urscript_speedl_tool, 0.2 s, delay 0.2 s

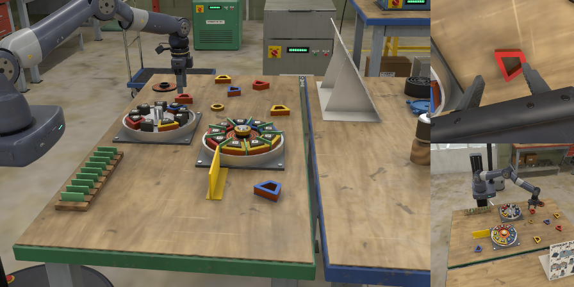R -140 576 1704, 1 100 0, 12 0 99, 66. Base. Camera 641, -1 43 90, 100 3 0

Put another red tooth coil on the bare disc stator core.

speedl(in_tool([0.005, 0.010, 0.002, -0.02, -0.01, -0.02]), a=5)
rq_move(103)
set_base([0.000, 0.000, 0.00])
